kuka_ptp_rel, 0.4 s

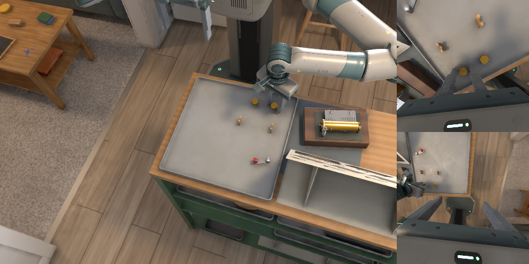R joints 110 11 -63 100 -62 115 -79, 442 11 1185, 0 0 -100, 0 -100 0, 128. L joints 85 63 -82 138 91 -94 58, 416 292 876, 0 0 -100, -30 -96 0, 39. Torso joints 614. Camera 1069 470 1955, -37 -31 -87, -43 89 -14

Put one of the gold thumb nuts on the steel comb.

L: PTP_REL {A1 0.07, A2 0.07, A3 0.10, A4 -0.01, A5 0.33, A6 -0.02, A7 -0.06}
L: GRIP(32.5)
